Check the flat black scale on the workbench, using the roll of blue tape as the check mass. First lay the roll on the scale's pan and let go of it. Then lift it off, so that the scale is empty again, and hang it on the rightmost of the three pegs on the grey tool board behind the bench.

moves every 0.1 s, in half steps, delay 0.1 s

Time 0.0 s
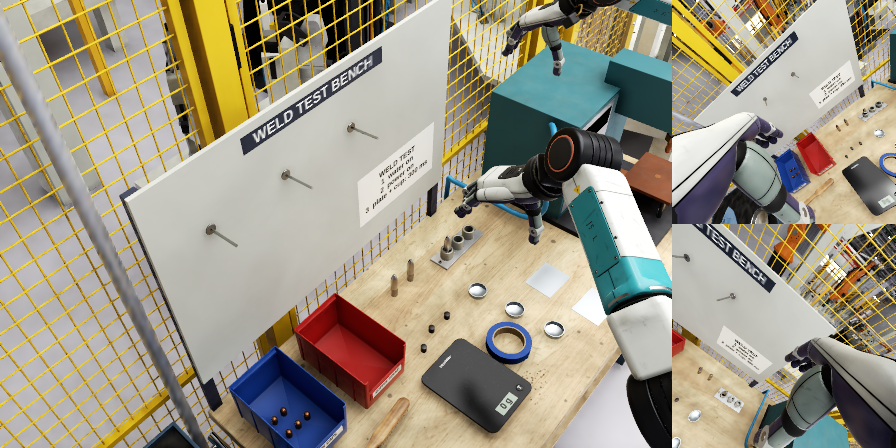C546 R584683536500600500428500569093t515490622i521603619m504605623r487605619l472601598e677669518 L550686430500600500572500431093t515510622i521397619m504395623r487394619l472398598e578659333

hold
L501500499t500502500i500498499m500499500
Lt500509498i500490495m500494497r500497499l500499500
R501498499 Lt498518493i500480488m500485491r500491495l499494496
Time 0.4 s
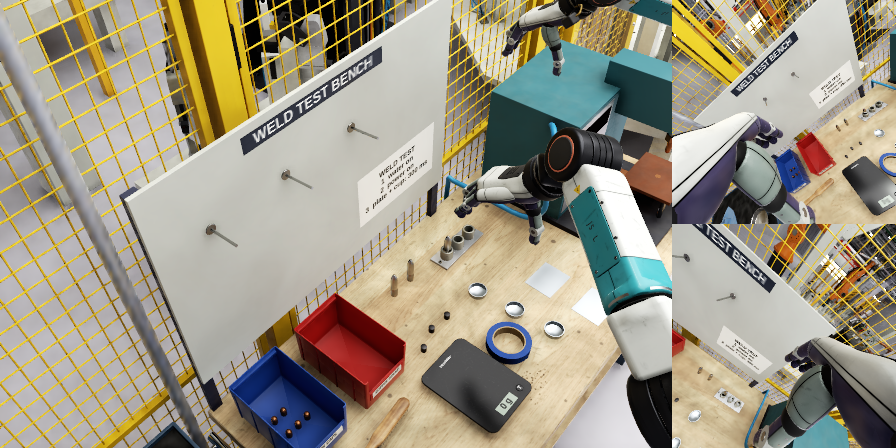C546 R583683536500600500428500569093t515490622i521603619m504605623r487605619l472601598e677670518 L550686430500600500572500431093t515512622i521394618m504394622r487394619l472398598e578659333

Lt500522487i500475482m500478485r500480487l499489492
Lt502519485i500483485m500480484r500480485l498483485
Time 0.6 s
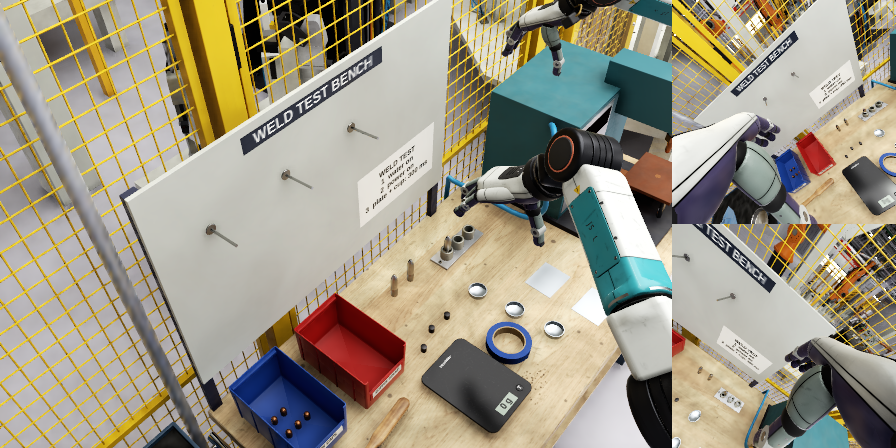C546 R583683536500600500428500569093t515490622i521603619m504605623r487605619l472601598e677669518 L550686430500600500572500431093t514526616i521379609m504382615r487385615l471393595e578659333

Lt500511489m500489490r500484487l498484484
Lt500505494i500497496m500494493r500494494
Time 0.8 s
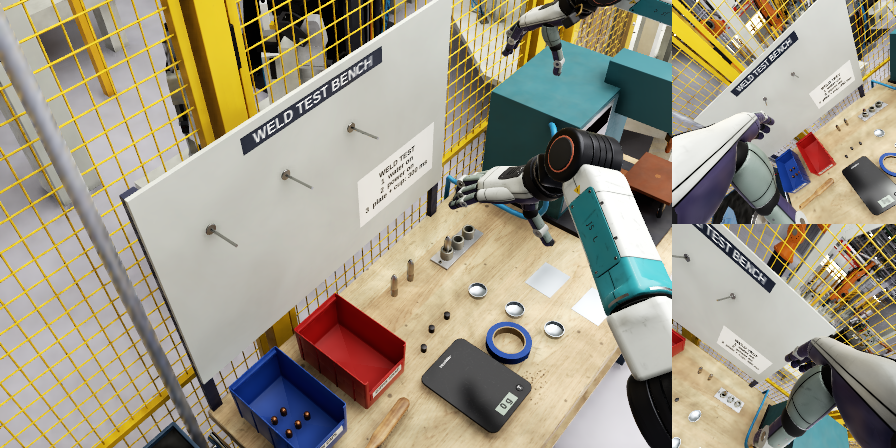C546 R584683536500600500428500569093t515490622i521603619m504605623r487605619l472601598e677669518 L550686430500600500572500431093t516536607i521371601m504371606r487373605l470382585e578659333

Lt499501498i500499498m500497497r500495495
Ll499497496
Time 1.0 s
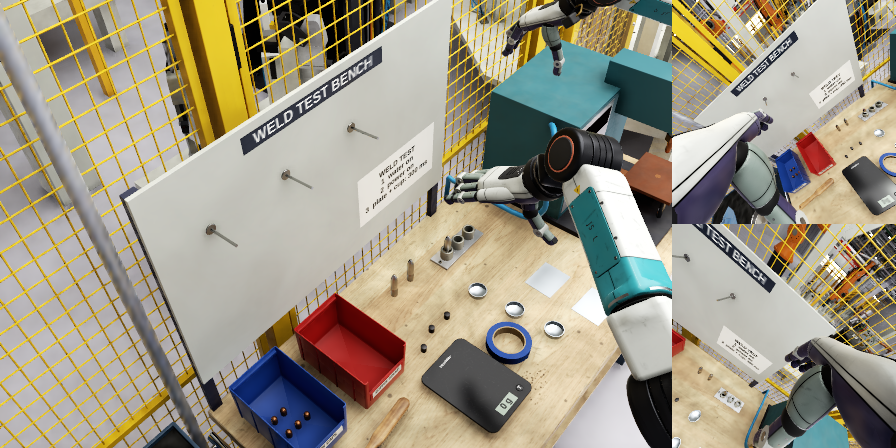C546 R584683536500600500428500569093t515490622i521603619m504605623r487605619l472601598e677669518 L550686430500600500572500431093t515537605i521370599m504369604r487370602l469378579e578659333

L494506494t500500499r500497497
L485516484
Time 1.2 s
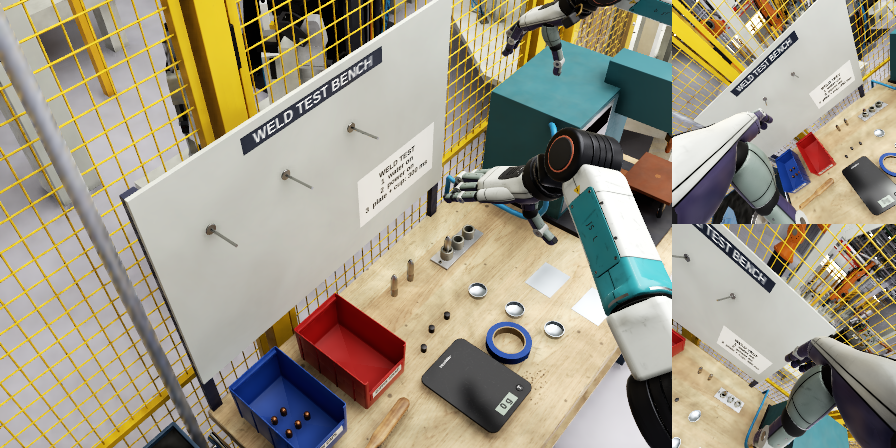C546 R584683536500600500428500569093t515490622i521603619m504605623r487605619l472601598e677669518 L550687429500600500572500431093t515537605i521370599m504368603r487368600l468377578e578659332

L470530473
L459544464
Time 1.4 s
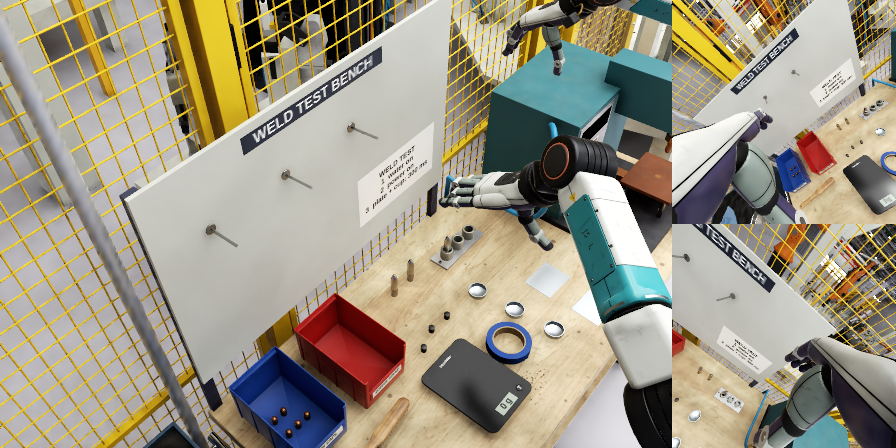C546 R584683536500600500428500569093t515490622i521603619m504605623r487605619l472601598e677669518 L545691426500600500572500431093t514537605i521370599m504368603r487367599l468376577e577663330

L452556457
L448564453
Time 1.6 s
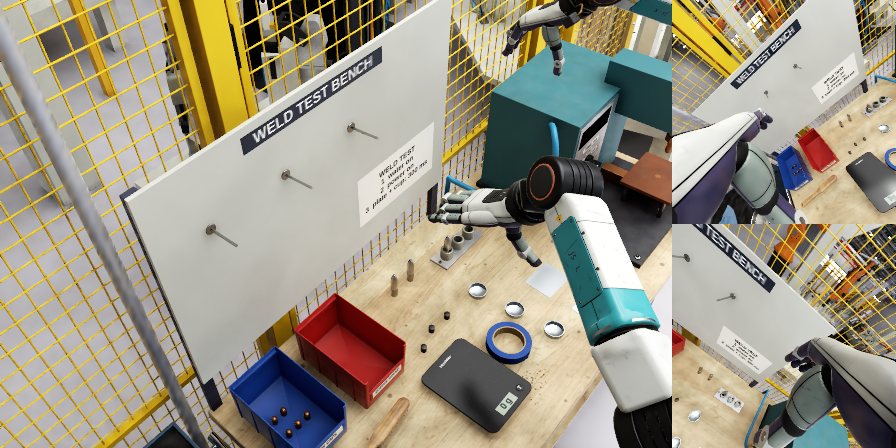C546 R584683536500600500428500569093t515490622i521603619m504605623r487605619l472601598e677669518 L541696422500600500572500431093t514537605i521370599m504368603r487367599l468376577e574669326

L448570453
L448574453
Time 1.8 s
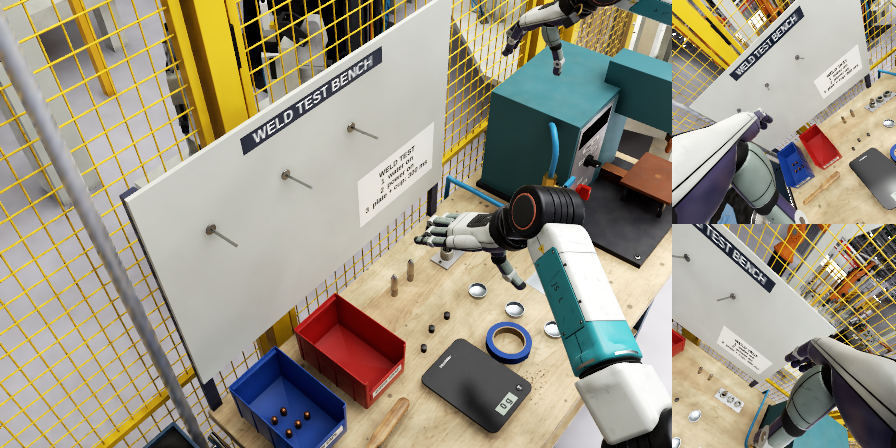C546 R584683536500600500428500569093t515490622i521603619m504605623r487605619l472601598e677669518 L534706416500600500572500431093t514537605i521370599m504368603r487367599l468376577e572678322

L449580457
L452584460
